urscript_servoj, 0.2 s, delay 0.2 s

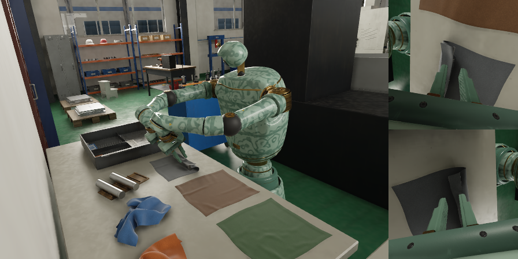R joints 101 12 -91 59 -121 132 91, 543 -85 76, -43 0 -90, -90 0 43, 22. L joints 95 10 -79 58 154 -144 18, 543 76 77, -44 0 -90, 90 0 -44, 22. Torso joints 216. Base. Camera 1020 1025 570, -48 -82 -32, -85 52 -7
servoj([1.7651, 0.2055, -1.5868, 1.0302, -2.1045, 2.3047, 1.5864]) # right
rq_move(203) # right
servoj([1.6637, 0.1711, -1.3757, 1.0082, 2.6935, -2.5055, 0.3076]) # left
rq_move(203) # left
set_torso([0.216])
set_base([0.000, 0.000, 0.0000])

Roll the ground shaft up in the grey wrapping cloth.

servoj([1.7805, 0.2480, -1.5595, 1.1182, -2.1242, 2.2761, 1.6500]) # right
servoj([1.6734, 0.2141, -1.3538, 1.1005, 2.6397, -2.4702, 0.3211]) # left
set_base([0.000, 0.000, 0.0001])
